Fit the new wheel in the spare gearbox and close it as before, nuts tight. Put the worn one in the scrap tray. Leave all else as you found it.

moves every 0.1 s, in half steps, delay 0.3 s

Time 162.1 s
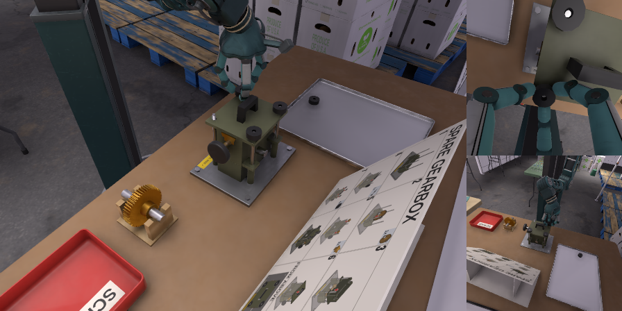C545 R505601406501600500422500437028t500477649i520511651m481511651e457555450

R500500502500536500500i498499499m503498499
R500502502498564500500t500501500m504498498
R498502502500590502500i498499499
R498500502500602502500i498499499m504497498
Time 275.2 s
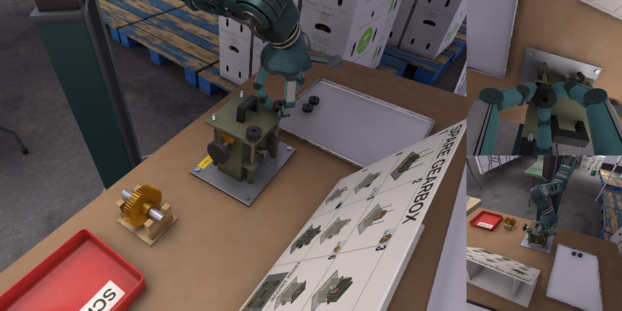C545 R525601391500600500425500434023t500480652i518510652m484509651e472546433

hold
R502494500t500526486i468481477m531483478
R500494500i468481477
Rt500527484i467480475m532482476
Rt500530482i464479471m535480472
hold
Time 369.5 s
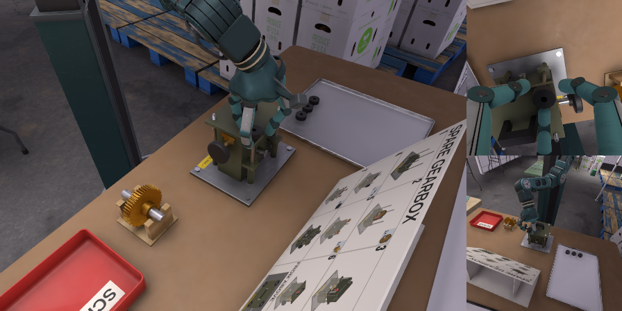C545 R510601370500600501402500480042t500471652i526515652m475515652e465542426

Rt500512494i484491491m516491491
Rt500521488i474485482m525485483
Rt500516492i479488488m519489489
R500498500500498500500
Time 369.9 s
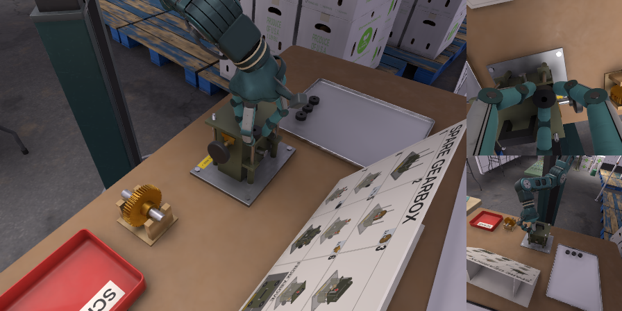C545 R510601370500600500402500480026t500478652i519511652m482510651e465542426

R500498500500476500500
R500498500498448500500
R500498500500438500500i481488489
R500498500500440500500
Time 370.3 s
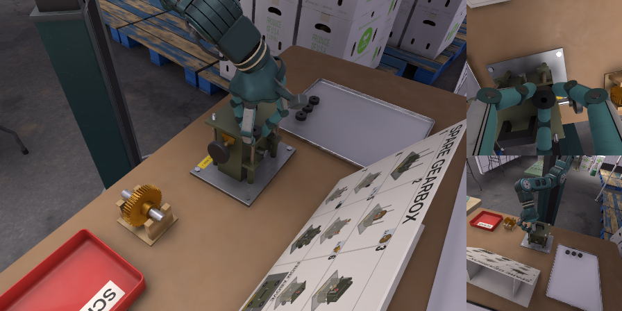C545 R510602370500600500404500473025t500479651i518511651m483510651e466541425

R498496500500442500500
R498496500500446500500
R500498500502448500500
R500496500502450500500t500518491i478486486m521487487
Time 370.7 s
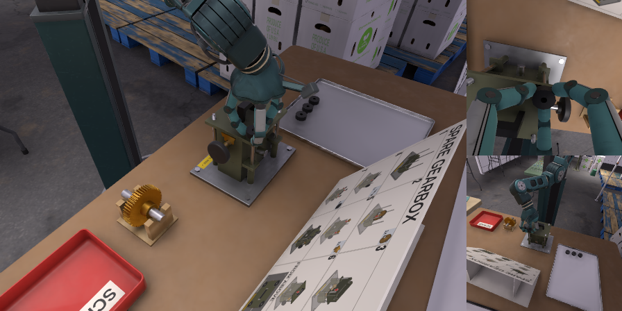C545 R510602370500600500426500433025t500479651i518511651m483510651e469535418

R498496500500452500500t500515493i481488489m519489490
R498496500500452500500i481488489
R498496500500454500500i481488489
R498496500500460500500t500517492i479487487m520488488
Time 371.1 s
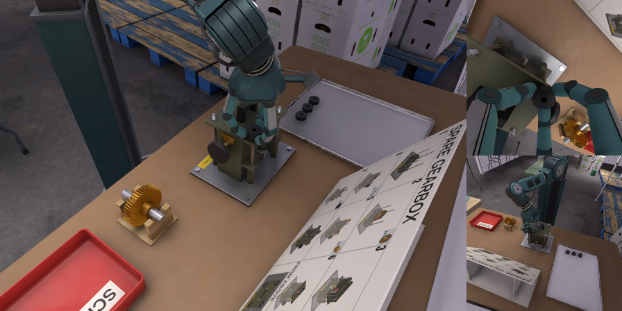C545 R511602370500600500457500410025t500479651i518511651m483510651e474528411

R498496500500476502500t500515493i481488489m518489489
Ri481488489m518489489
R498496500500498500500t500518491i478486486m521487486
Rt500520489i475484483m524485484
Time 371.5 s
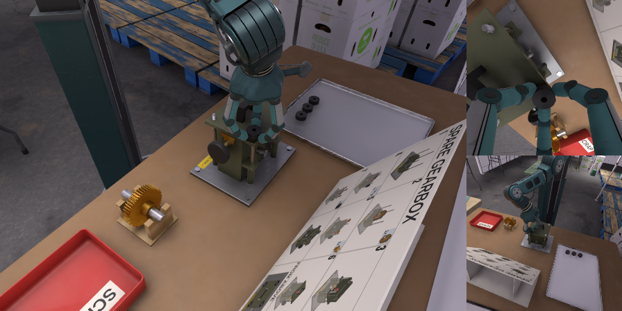C545 R511601370500600500484500401025t500479651i518511651m483510651e478522407

Rt500523487i472483480m527484481
Rt500518491i477486486m522487486
Rt500507497i491494496m509495496
Rt500499500i501500500m499500500
Rt500499500i501501500
Rt500498500i501501500m499501500
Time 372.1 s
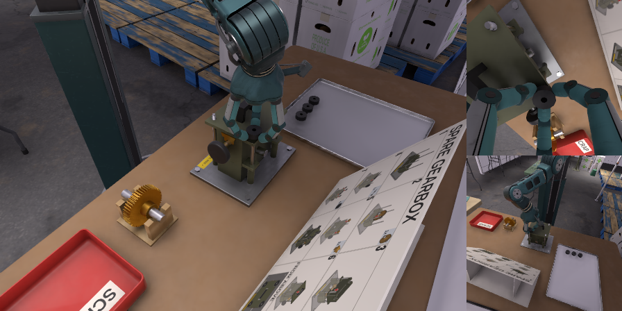C545 R511601370500600500485500401024t500479651i518510651m483510651e478521407

Rt500498500i501501500m498501500
Rt500495500i504502500m495503500
Rt500493501i506504500m493504501
Rt500495501
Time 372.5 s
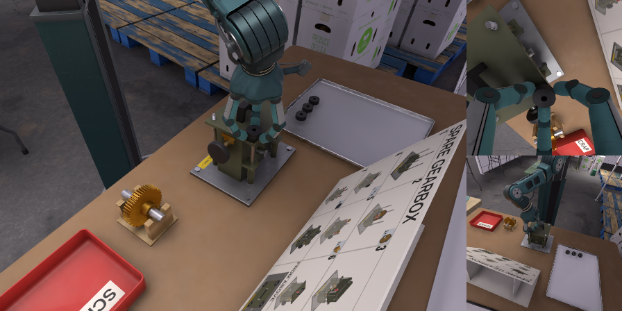C545 R510601370500600500485500401030t500476652i521512652m481511651e478521407

R500500502t500497501m496502501
R500500502500502500500
R500500502500512500500t500499500
R500500500500526500500m499501500
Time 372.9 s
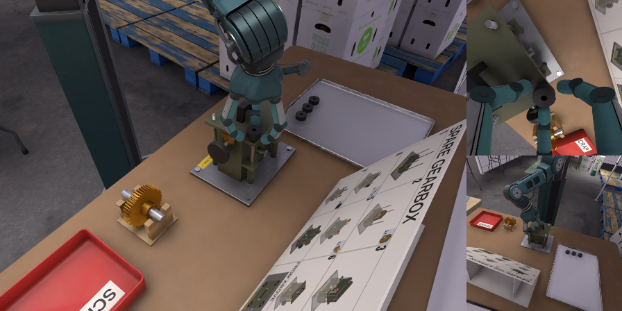C545 R510601370500600500485500401043t500470652i526515652m475515652e478522407

R500500500500538500500
R500500498500544500500
R500502500500548500500
R500500500498550500500
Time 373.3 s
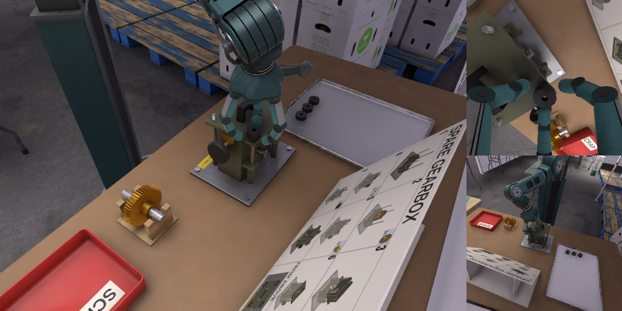C545 R510601370500600501472500404045t500469652i527516652m473515652e475526410

R500500500498554498500
R500500500500556498500
R498502500500558500500
R500500500500560500500
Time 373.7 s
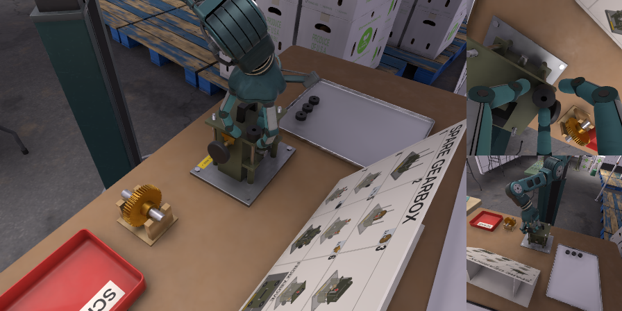C545 R510601370499600500439500421046t500469652i527516652m473516652e471533415

R500500500500564500500
R500500500500564500500
R500500502498542500500
hold
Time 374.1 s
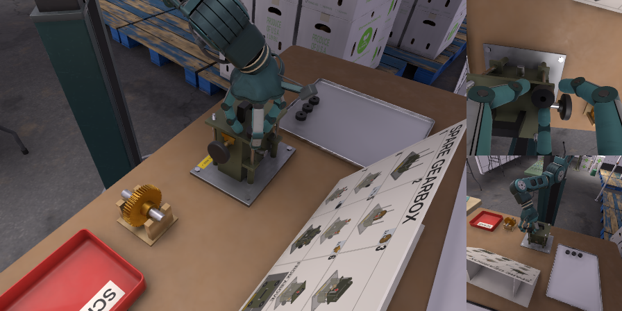C545 R510601370500600501410500456046t500469652i527516652m473516652e466540423

hold
hold
Rt500502500i499499500m502499500
Rt500508500i494497500m507496500
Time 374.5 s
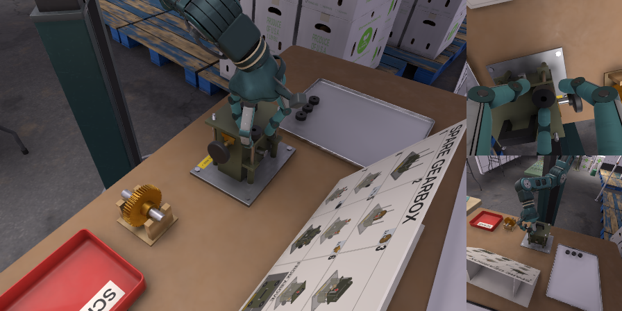C545 R510601370500600500402500480046t500469652i527516652m473516652e465542426

R500500500t500512500i491495500m510494500
Rt500510500i491495500m509495500
Rt500502500i496498500m505497500
Rt500499499i496498500m500500499
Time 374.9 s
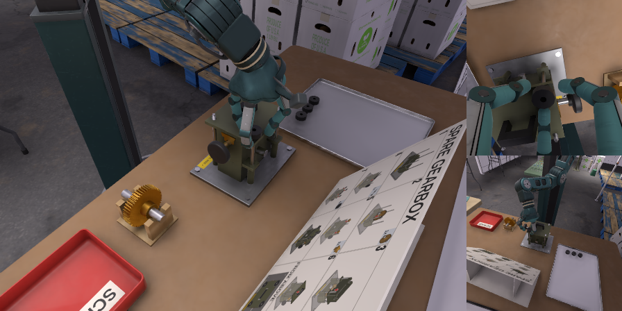C545 R510601370500600500402500480038t500474653i524514652m476514653e465542426

Rt500511496i491495496m512493494
Rt500521490i479488488m524486486
R500500500500498500500t500526487i474485483m529483481
R500500498500476500500t500527485i472484480m531482478
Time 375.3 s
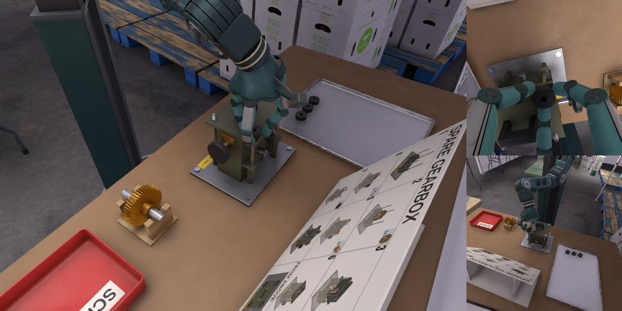C545 R510601370500600500402500480027t500477653i518510652m481511653e465542426

R498498498500448500500t500527485i470483478m531482477
R498498498500438500500t500524487i473484481m529483480
R500498498502440500500t500527485i470483478m531482478
R500498498500442500500
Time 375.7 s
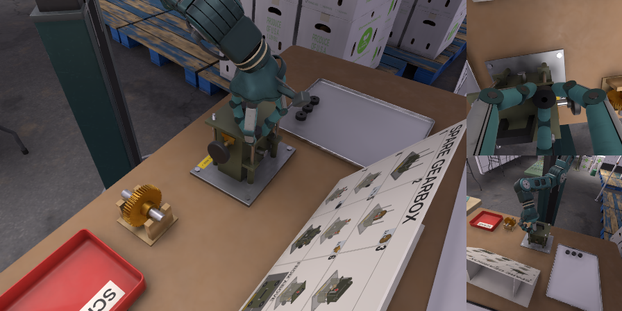C545 R510601370500600500408500461024t500480652i517510652m483510652e466540423

R500498498500444500500
R500498498500446500500
R500498498500448500500
R500498498500450500500
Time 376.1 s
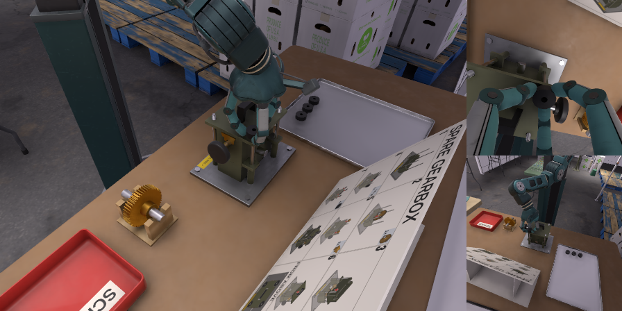C545 R510601370500600500433500426024t500480652i517510651m483510652e470534416

R500498498500452500500
R500498498500456500500
R500498500500458502500
R500498500500474502500
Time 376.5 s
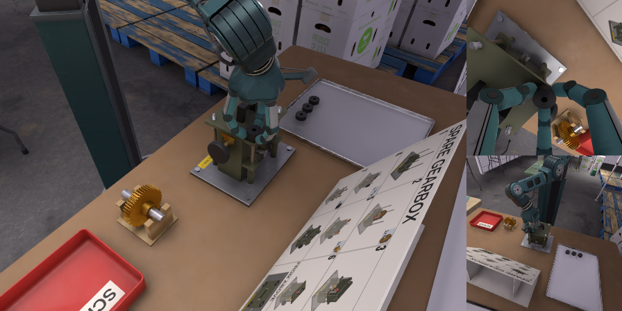C545 R510601370500600500466500406024t500480652i517510651m483510652e475527410

R498498500500490500500t500525487i472483480m529483480
R500498500t500519491i479487487m522487487
Rm522487487
hold
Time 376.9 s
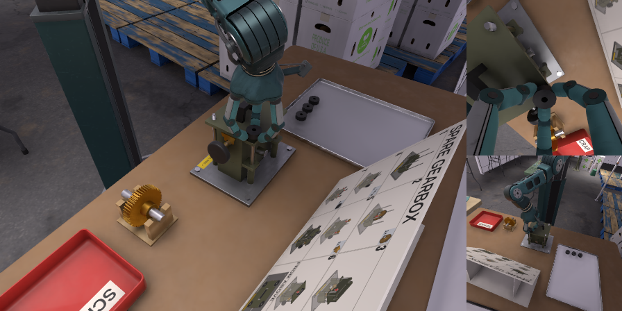C545 R510601370500600500485500401024t500480652i517510652m483510652e478522408

Rm522486487
hold
hold
R500498498
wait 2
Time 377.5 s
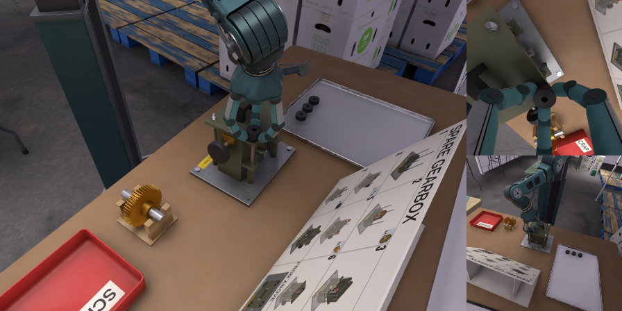C545 R510601370500600500485500401024t500480652i518510652m482510652e478522408

Rt500511496i487492494m513492494
Rt500501500i499499500m501499500
Rt500499500i501500500m499500500
Rt500499499i501501499m499501499
Rt500499499i501501499m499501499
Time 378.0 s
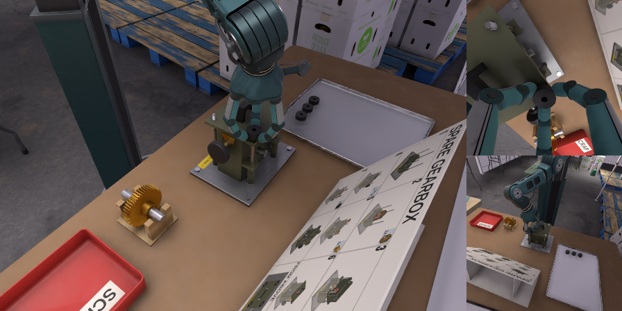C545 R510601370500600500485500401026t500478653i518510652m482511653e478522407

Rt500498499i502501499m498501499
Rt500493500i507504501m493504500
R498500500t500491500i507504501
Rt500494500
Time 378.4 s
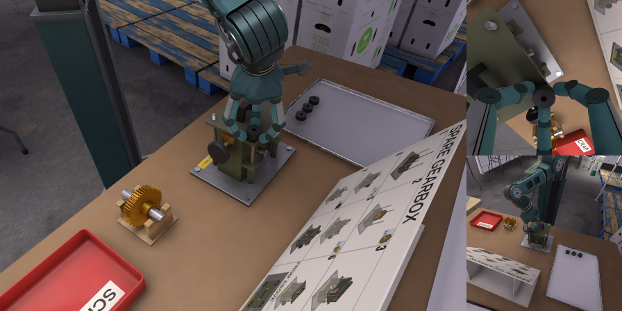C545 R511601370500600500485500401030t500476652i520511651m480512652e478522407

Rt500498500
R500500502500506500500
R502498502500518500500
R502498502500532500500
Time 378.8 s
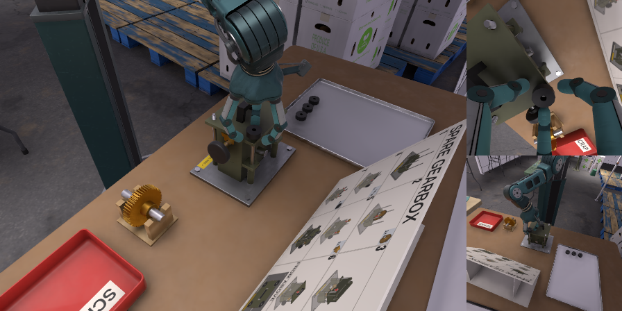C545 R510601370500600500485500401045t500468652i526515652m474515652e478522407

R500500502500542500500
R500502500500546500500
R500502500500550500500
R500500500500552500500
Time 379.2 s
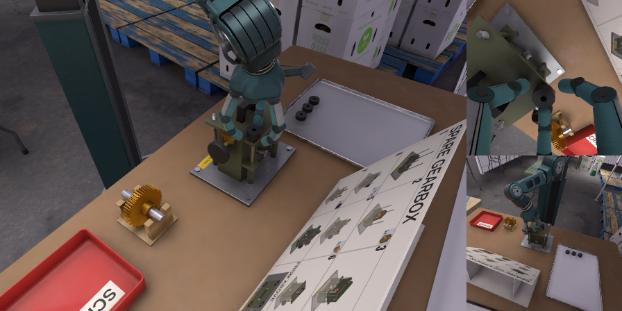C545 R511601370500600500464500407046t500468652i527515652m473515652e475527410

R500500500500554498500
R498500500500556498500
R498500500500558500500
R500500502500562500500
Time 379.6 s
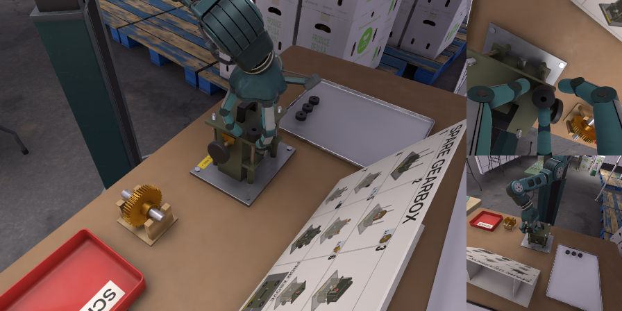C545 R511601370500600500430500428046t500468652i527515652m473515652e470534416

R500500502500566500500
R500500500500556500500
R500500500498528500500
hold
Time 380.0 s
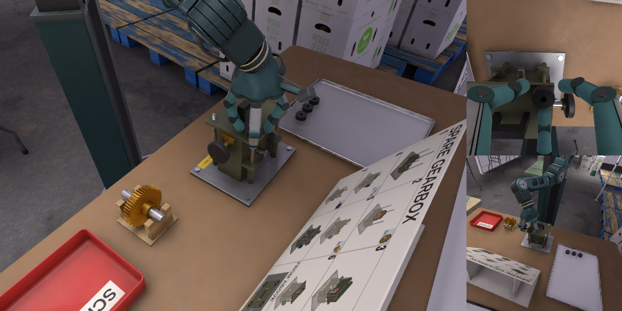C545 R510601370500600501405500468046t500468652i527515652m473515652e466540424

hold
Rt500502500i498499500m502499500
Rt500508500i493496500m506496500
Rt500512500i490494500m510494500
Rt500505499i497498499m503498499
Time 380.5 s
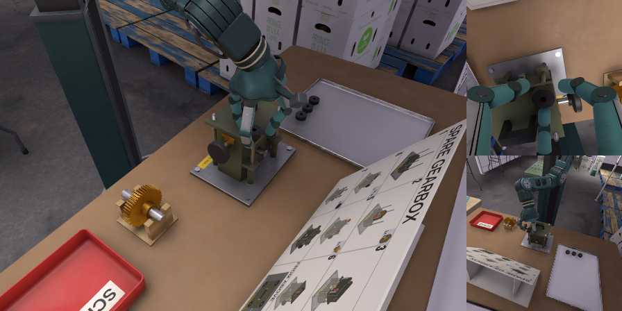C545 R510601370500600500402500480045t500469652i526515652m473515652e465542426

Rt500510496i487493494m513493494
Rt500518491i477487487m523487487
R500500500500498500500t500525487i469482479m531482480
R500498500500474500500i471483480m529483480
